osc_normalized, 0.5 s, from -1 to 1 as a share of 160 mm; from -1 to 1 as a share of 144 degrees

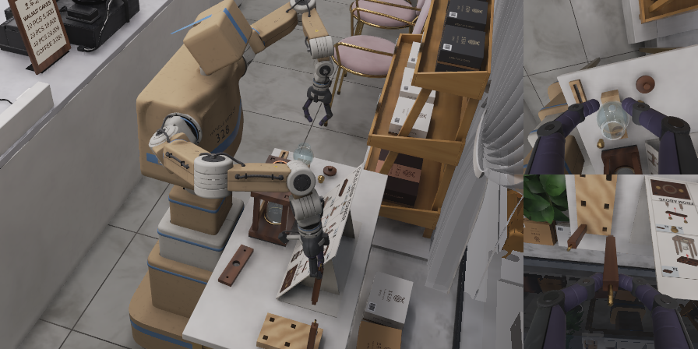R 510 -414 272, 26 2 -97, -7 100 0, 11, tips 0 -14 144, 0 13 145. L 321 348 191, 0 0 -100, 98 -18 0, 26, tips 0 22 146, 0 -21 146. Base. Camera 611 -1435 1483, -20 72 -66, 95 31 5

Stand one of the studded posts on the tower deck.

[-0.468, 0.486, 0.323, -0.001, -0.002, 0.124, 1.00, 0.000, 0.000, 0.000, 0.000, 0.000, 0.000, 0.000, 0.000, 0.000, 0.000, 0.000, 0.000, 0.58, 0.000, 0.000, 0.000, 0.000, 0.000, 0.000, 0.000, 0.000, 0.000]
